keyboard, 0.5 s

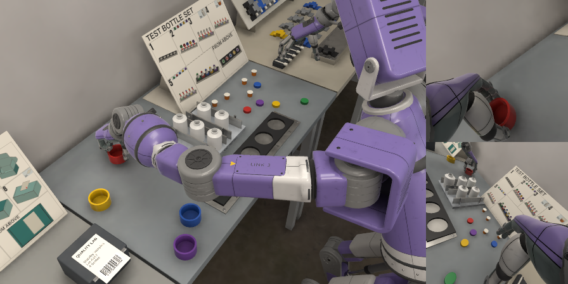R 285 761 1195, 0 100 0, -99 0 10, 96, tips 15 -12 123, 24 105 124, 6 106 125, -10 40 66. L -298 887 876, 0 100 0, 81 0 -58, 51, tips 15 -12 124, 24 -79 125, 6 -78 125, -10 -40 63. Base. Camera 922, -1 70 72, 100 1 0

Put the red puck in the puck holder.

L> d81 r43 s13 e8 x16 thumb 0 -2 0 index 0 3 0 middle 1 3 0 ring 0 0 -4
